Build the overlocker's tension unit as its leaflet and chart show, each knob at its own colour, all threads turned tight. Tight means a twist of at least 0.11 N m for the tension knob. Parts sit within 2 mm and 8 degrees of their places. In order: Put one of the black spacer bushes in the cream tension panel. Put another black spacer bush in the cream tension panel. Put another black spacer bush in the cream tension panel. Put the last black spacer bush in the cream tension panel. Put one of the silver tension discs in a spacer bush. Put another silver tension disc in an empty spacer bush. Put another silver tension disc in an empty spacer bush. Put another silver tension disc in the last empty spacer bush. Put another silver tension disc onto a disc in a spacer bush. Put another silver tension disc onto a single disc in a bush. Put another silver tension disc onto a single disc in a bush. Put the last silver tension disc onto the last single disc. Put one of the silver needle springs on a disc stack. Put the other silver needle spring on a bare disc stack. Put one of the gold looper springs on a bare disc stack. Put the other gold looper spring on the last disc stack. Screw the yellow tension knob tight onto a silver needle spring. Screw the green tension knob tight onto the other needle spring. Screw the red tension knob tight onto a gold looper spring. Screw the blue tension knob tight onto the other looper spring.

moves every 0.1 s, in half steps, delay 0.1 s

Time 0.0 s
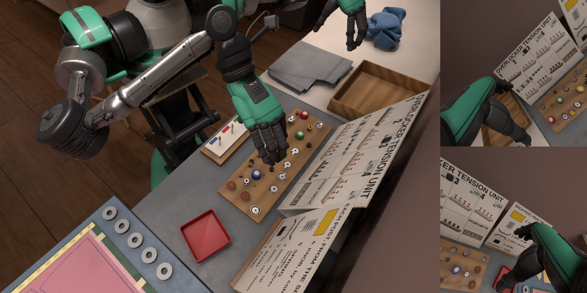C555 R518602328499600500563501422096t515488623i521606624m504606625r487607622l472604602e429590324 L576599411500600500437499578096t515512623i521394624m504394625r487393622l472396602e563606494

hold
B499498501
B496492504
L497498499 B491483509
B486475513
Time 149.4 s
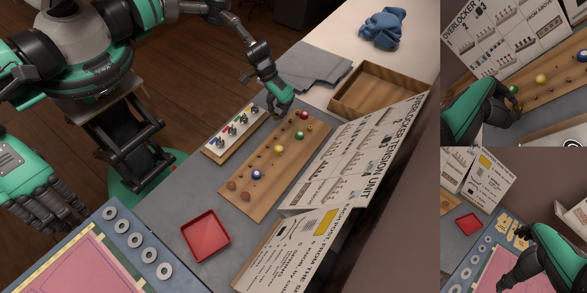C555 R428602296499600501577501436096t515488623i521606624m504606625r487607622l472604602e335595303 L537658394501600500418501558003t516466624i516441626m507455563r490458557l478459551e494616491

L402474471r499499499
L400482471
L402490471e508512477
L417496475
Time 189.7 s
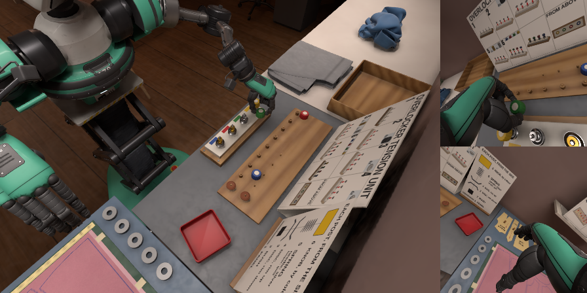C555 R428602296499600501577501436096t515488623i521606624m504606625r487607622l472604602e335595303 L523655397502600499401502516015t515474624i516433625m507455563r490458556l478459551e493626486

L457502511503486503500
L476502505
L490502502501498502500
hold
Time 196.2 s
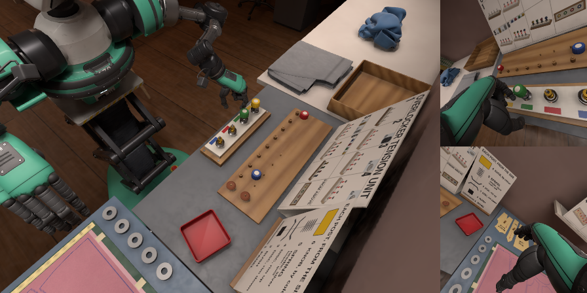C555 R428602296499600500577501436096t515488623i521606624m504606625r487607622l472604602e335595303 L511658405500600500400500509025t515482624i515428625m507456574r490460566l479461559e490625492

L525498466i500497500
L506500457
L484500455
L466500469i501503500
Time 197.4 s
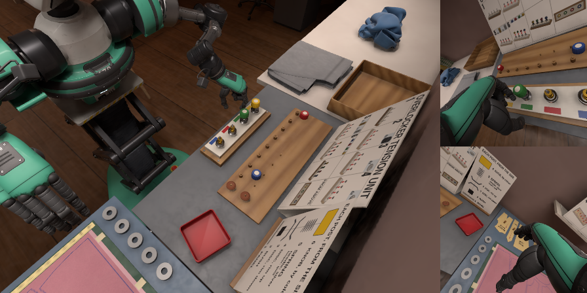C555 R428602296499600500577501436096t515488623i521606624m504606625r487607622l472604602e335595303 L511658405500600500400500510024t515482624i515428625m507456574r490460566l479461559e489626491

L527498465i500497501e512516465
L519498467i501497501
L516500476i501500500
L511500491
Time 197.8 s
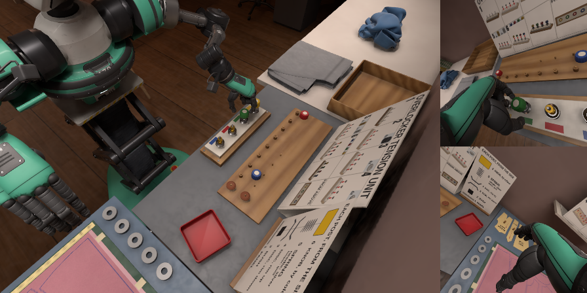C555 R428602296499600500577501436096t515488623i521606624m504606625r487607622l472604602e335595303 L516658399500600500400500509026t515481624i515424626m507456574r490460566l479461559e491629485

Li500501500
hold
L500500500
hold
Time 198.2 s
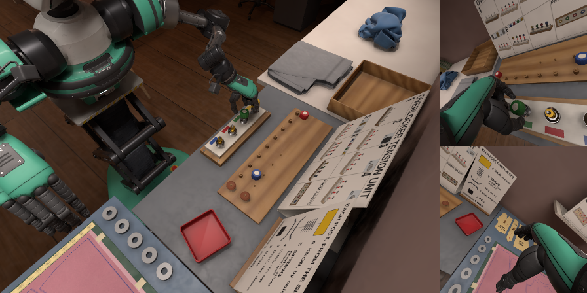C555 R428602296499600500577501436096t515488623i521606624m504606625r487607622l472604602e335595303 L516658398500600500400500509026t515482624i515425626m507456574r490460566l479461559e491629485

hold
L493500503
L484500502
L476500488
L470500473
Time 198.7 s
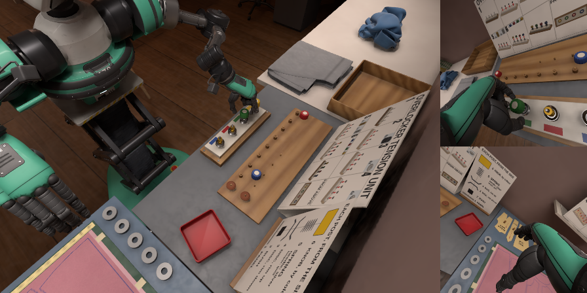C555 R428602296499600500577501436096t515488623i521606624m504606625r487607622l472604602e335595303 L514658399500600500400500509027t515482624i515423626m507456574r490460566l479461559e491630484

L461500479
L454500497i501507499
L458500524i500510499
L475500545i499509499
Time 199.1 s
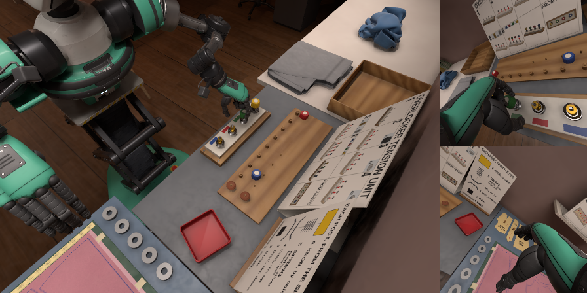C555 R428602295499600501577501436096t515488623i521606624m504606625r487607622l472604602e335595303 L506658396500600499401500510026t515482624i517425625m507456574r490460566l479461559e491632482

L504500552i498504499
L526502543i498500500
L542502518i499498500
L545500493i499496501
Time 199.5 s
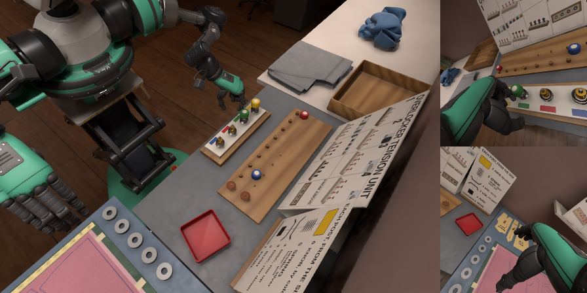C555 R428602297499600500577501436096t515488623i521606624m504606625r487607622l472604602e335595303 L508658405500600500400500509024t515482624i515429625m507456574r490460566l479461559e489626491

L531498470
L514498455i501495501
L490500454
L468500463
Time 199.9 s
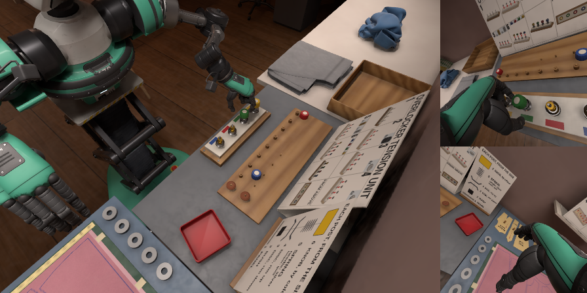C555 R428602296499600500577501436096t515488623i521606624m504606625r487607622l472604602e335595303 L514659398500600500400500509027t515481624i514422626m507456574r490460566l479461559e491631483

L455500486i501504499
L453500506i501506499e498502501
L460500508i500509499
L478500500i499512499
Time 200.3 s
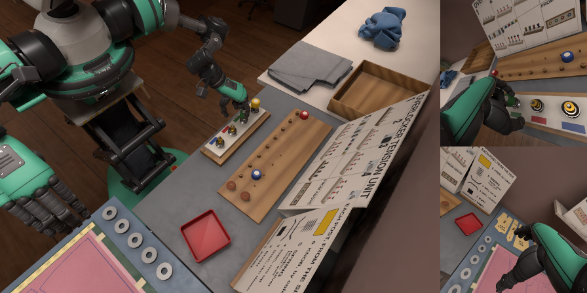C555 R428602296499600501577501436096t515488623i521606624m504606625r487607622l472604602e335595303 L506659395500600499401501510030t515482624i518417626m507456574r490460566l479461559e491633480

L517498489i498507499
L552500485i499500500
L561504508i499498501
L552506533i500497501
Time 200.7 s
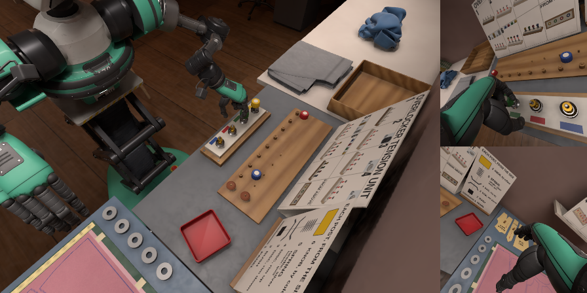C555 R428602296499600501577501436096t515488623i521606624m504606625r487607622l472604602e335595303 L513659394500600500400500509025t515482624i515426625m507456574r490460566l479461559e491632480

L527504530
L508500514
hold
Lt500497500i500503500
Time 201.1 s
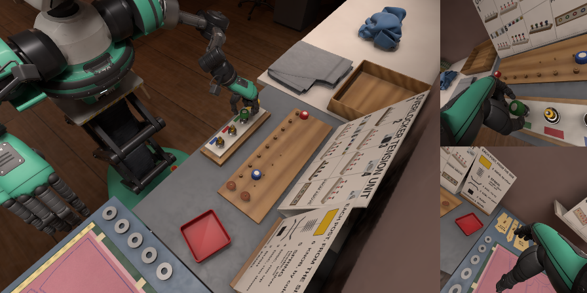C555 R428602296499600500577501436096t515488623i521606624m504606625r487607622l472604602e335595303 L517659399500600500400500509026t515482624i515425626m507456574r490460566l479461559e491630485

Lt500495500i500505500
Lt500495500i500506500
Lt500495500i500506500
Lt500496500i500506500
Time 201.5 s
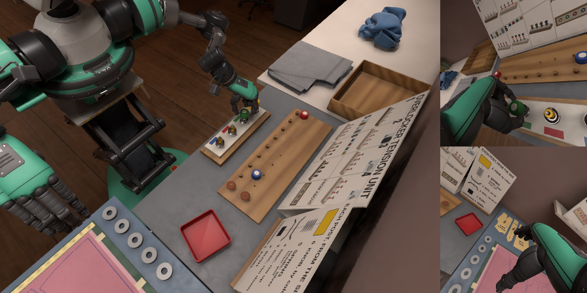C555 R428602296499600500577501436096t515488623i521606624m504606625r487607622l472604602e335595303 L517660398500600500400500509019t516477624i515430626m507456574r490460566l479461559e491630485

Lt500496500i500503500
Lt500494499i501507498
Lt501482495i503520494m500500497r500500498l500500498
Lt503470489i505530488r500500497
Lt503468487i505533486m500500497r500500497l501500497
Lt503467487i507534485m500500497r500500497
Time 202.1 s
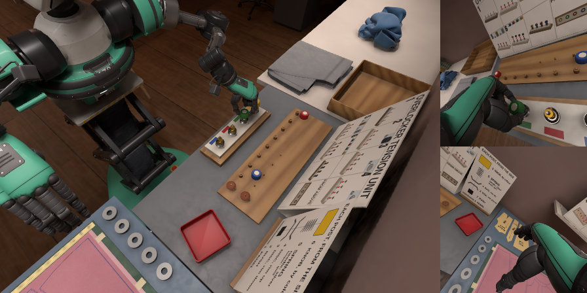C555 R428602296499600500577501436096t515488623i521606624m504606625r487607622l472604602e335595303 L517660398500600500400500509013t516473624i515434625m507456571r490460563l479461557e491630485

Lm500500497r500500497l501499498
Lm500500497r500500497l501499498
Lm500500497r500500497l500500498
Lm500500497l500500498
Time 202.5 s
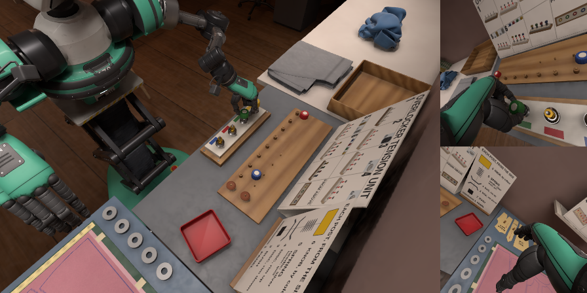C555 R428602296499600500577501436096t515488623i521606624m504606625r487607622l472604602e335595303 L517660398500600500400500509013t516473624i515434625m507456567r490460560l479460554e491630485

L500498500500504500500m500500497r500499497l500500498
L500500500500518500500
L500500500500536500500m500499497l500499498
L500498500500544500500
